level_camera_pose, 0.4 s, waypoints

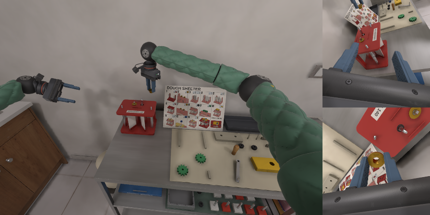R -57 386 714, 1 100 0, -72 1 70, 29. L -451 372 625, 95 31 8, -11 55 -83, 65. Base. Camera 1570, 0 59 81, 100 0 0
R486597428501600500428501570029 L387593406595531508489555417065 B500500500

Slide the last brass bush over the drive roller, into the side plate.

R470605438500600500429500571000
